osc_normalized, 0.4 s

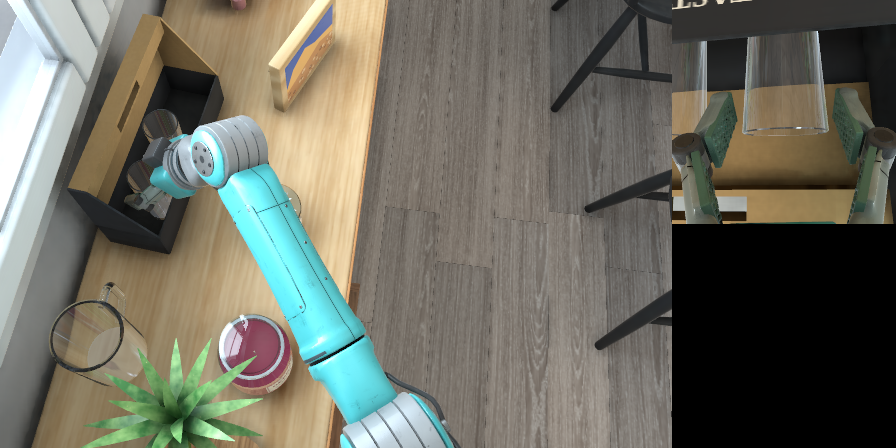R 958 638 106, 13 66 -74, -98 18 0, 68. Camera 565 311 960, 39 4 -92, 13 -99 1

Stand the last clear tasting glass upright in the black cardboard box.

[-0.050, -0.252, 0.280, -0.001, -0.001, 0.012, -0.87]
